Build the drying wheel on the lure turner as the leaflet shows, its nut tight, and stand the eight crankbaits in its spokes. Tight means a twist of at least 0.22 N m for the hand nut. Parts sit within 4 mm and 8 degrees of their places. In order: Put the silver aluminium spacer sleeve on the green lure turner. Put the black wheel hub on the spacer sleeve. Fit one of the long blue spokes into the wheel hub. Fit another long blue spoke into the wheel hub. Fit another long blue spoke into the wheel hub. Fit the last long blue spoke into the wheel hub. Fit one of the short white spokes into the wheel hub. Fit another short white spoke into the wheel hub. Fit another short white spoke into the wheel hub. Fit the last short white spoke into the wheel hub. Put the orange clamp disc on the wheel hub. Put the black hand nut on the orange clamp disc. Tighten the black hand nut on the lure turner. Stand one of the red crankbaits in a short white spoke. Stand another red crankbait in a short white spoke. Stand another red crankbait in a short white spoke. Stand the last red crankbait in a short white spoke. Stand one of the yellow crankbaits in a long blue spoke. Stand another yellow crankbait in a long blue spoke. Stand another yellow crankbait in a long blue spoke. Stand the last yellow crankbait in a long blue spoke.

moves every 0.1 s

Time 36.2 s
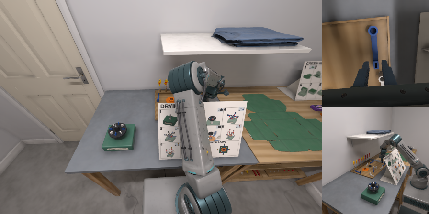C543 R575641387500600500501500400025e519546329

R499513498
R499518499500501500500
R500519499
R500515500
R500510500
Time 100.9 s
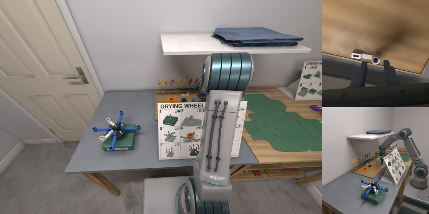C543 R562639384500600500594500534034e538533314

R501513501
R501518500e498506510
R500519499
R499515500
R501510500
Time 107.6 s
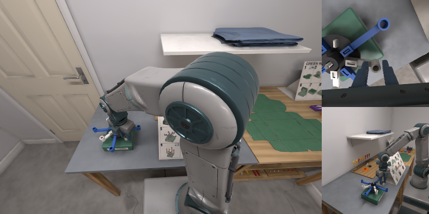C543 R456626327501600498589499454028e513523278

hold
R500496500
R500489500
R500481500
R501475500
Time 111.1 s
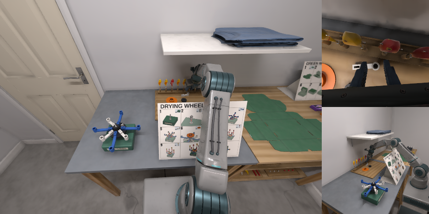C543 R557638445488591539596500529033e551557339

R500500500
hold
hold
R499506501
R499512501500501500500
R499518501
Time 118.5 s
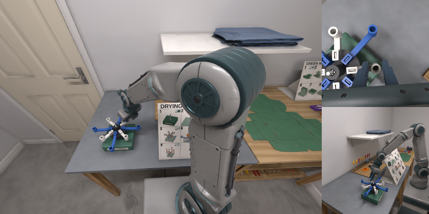C543 R453625357471592527567499574028e520523287

R500492500
R500485500
R500479500
R501477502
R502485509500501501500
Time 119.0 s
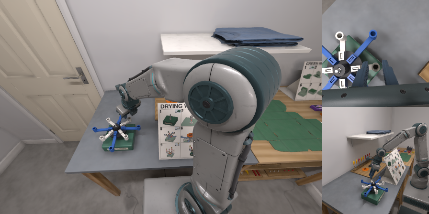C543 R454617357471592528568499574028e522522283

R503497519499502502500
R506510530498502502500
R509519538497502502500
R513525545497503502500
R516528550496503502529
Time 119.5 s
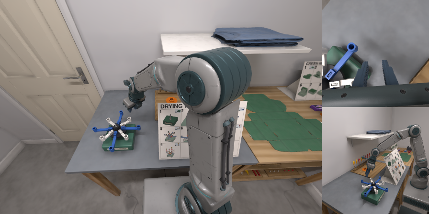C543 R457623373469592525570504571028e520526296

R519529550496503502500
R523529549496503501500e498522544
R526528548496502500500
R529526548496502499500
R534523547495503498500
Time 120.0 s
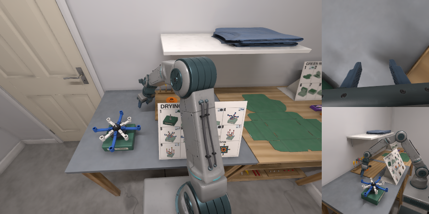C543 R470638400469593518574511567057e520538320

R538520544495503497500
R542516542495504496500
R547510539494504495500
R552503533493504493500
R555496528494505490500
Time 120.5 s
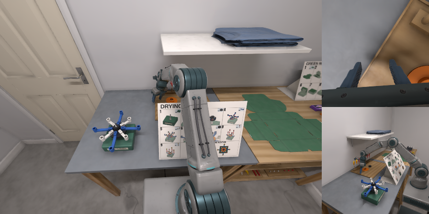C543 R494645421478597509579512560057e525553337

R552490519495505489500
R548486510495505489500
R541486504496504490500
R531490500497503492500
R520498498498503494500
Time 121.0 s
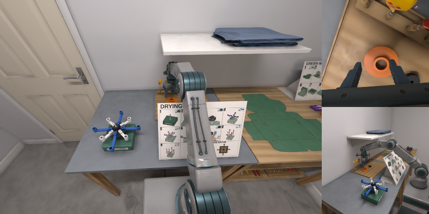C543 R518639427496600501585502553057e527558341

R511504498498502496500
R504505498
hold
hold
hold
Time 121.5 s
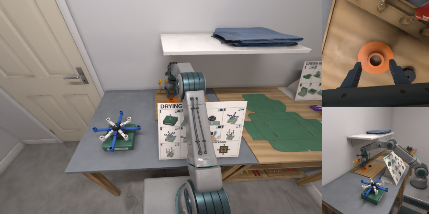C543 R521640426500600500586500552057e527559342

R501506500
R502512499
R502517499
R500518499
R500515500
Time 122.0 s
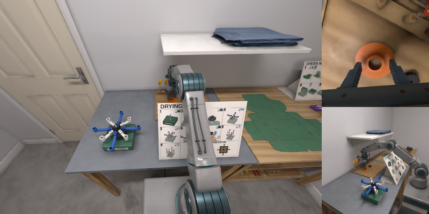C543 R521646426500600500586500552057e527560343

R500511500
hold
hold
R500500500
R500500500500500500476
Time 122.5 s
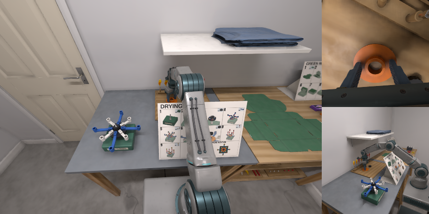C543 R521649426500600500586500552057e527561343

hold
hold
hold
R500497500
R500492500
R500486500501500500490
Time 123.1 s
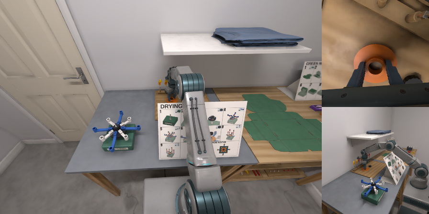C543 R521649426500600500586500552041e527561343

R500482500
R500485499
hold
hold
hold
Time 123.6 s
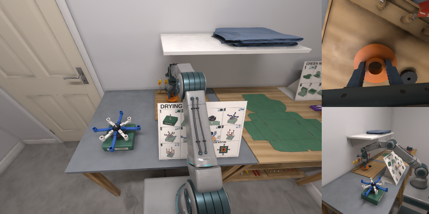C543 R521642426500600500586500552041e527558342

hold
hold
R498499497
R495500491500501500500
R488506482500502501500
R480511475501502501500
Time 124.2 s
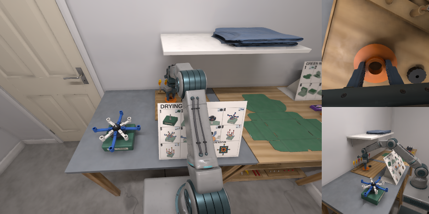C543 R517644420499600501586500550041e526555339

R471507466501503500500
R463500460500503500500
R460491457500503500500
R459486458500503500500
R459480458
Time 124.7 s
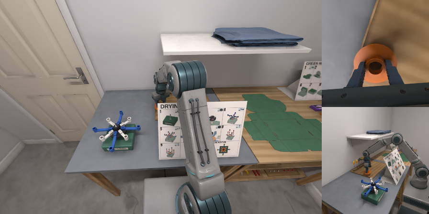C543 R497641399500600502589499545041e518542325

R460477459500501500500
R461474460499501500500
R461472461499501500500
R461471462
R462471461
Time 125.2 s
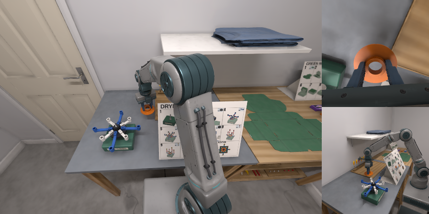C543 R476627378500600502590499544041e513532307

R462470461
R462470462499499500500
R462471462499498500500
R462473461499497500500
R463476460499497500500
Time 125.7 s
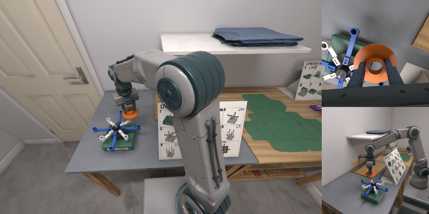C543 R457613359500600501588499547041e511527294

R465480462499497501500
R469489466499497501500
R474497472499497500500
R481508479499498500500
R488516486
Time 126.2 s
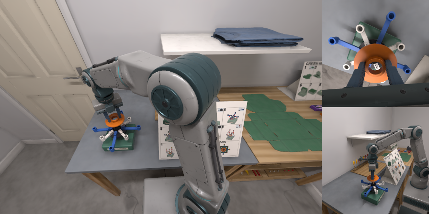C543 R442610342500600500586500551041e508526290

R494517493500499501500
R498513497
R500507499
hold
hold
R500500501
